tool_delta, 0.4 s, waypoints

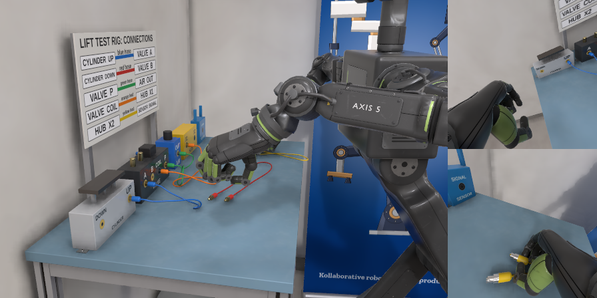R 134 491 1567, -42 90 9, 20 0 98, 4, tips 19 33 106, 18 60 108, 6 43 74, -10 40 66, -21 39 60. L -2 286 720, -13 97 21, 99 14 -1, 12, tips 17 -28 106, 17 -66 108, 7 -44 74, -10 -40 66, -21 -39 60. Base. Camera 487, 0 29 96, 100 0 0

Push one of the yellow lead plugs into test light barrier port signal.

R502501497500499500496t499505498i501494498m500500498r500500498l500500497 L501499500500500500501t500501500i500500500m500500499r500500500l501500500 B500500500
